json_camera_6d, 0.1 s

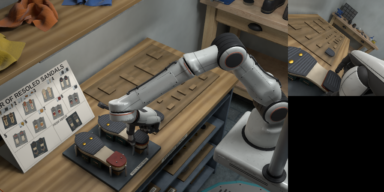R -16 162 1648, -1 75 66, 61 -52 60, 45, tips 21 20 176, 21 112 178, 9 62 102, -14 58 88, -31 57 80. Base. Camera 2130, 2 -75 -66
{"arm": {"position": [-0.016, 0.162, 1.648], "rotation": [-0.791, -0.413, 0.452, 0.612, -0.519, 0.597], "gripper": 0.045, "thumb": [0.021, 0.020, 0.176], "index": [0.021, 0.112, 0.178], "middle": [0.009, 0.062, 0.102], "ring": [-0.014, 0.058, 0.088], "little": [-0.031, 0.057, 0.080]}, "base": [0.000, 0.000, 0.000]}

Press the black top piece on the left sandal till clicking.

{"arm": {"position": [-0.011, 0.156, 1.638], "rotation": [-0.791, -0.414, 0.451, 0.612, -0.510, 0.605], "gripper": 0.045, "thumb": [0.021, 0.021, 0.176], "index": [0.021, 0.112, 0.178], "middle": [0.009, 0.062, 0.105], "ring": [-0.014, 0.057, 0.092], "little": [-0.031, 0.056, 0.082]}, "base": [0.000, 0.000, 0.000]}
